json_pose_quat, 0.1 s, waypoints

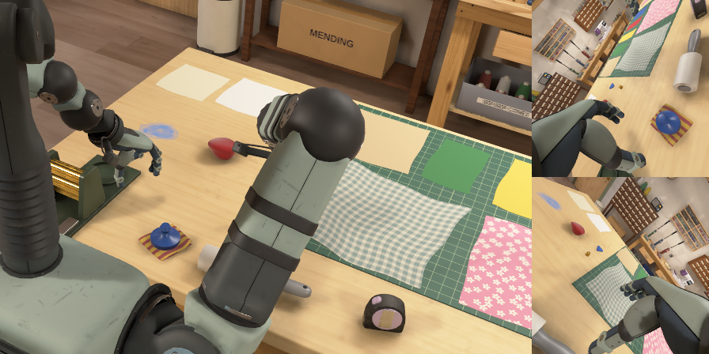R 545 -137 208, 0 0 -100, 100 0 0, 81, tips 13 -10 103, 18 89 104, 3 90 105, -11 90 102. L 490 160 154, 0 0 -100, -93 38 0, 61, tips 12 -2 104, 20 -76 105, 5 -76 105, -8 -34 55. Camera -358 -436 967, 73 29 -61, 43 -90 9
{"right": {"position": [0.545, -0.137, 0.208], "rotation": [0.000, -0.707, -0.707, 0.001], "gripper": 0.081, "thumb": [0.013, -0.010, 0.103], "index": [0.018, 0.089, 0.104], "middle": [0.003, 0.090, 0.105], "ring": [-0.011, 0.090, 0.102]}, "left": {"position": [0.490, 0.160, 0.154], "rotation": [0.002, 0.558, -0.830, 0.001], "gripper": 0.061, "thumb": [0.012, -0.002, 0.104], "index": [0.020, -0.076, 0.105], "middle": [0.005, -0.076, 0.105], "ring": [-0.008, -0.034, 0.055]}}

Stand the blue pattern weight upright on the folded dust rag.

{"done": true}
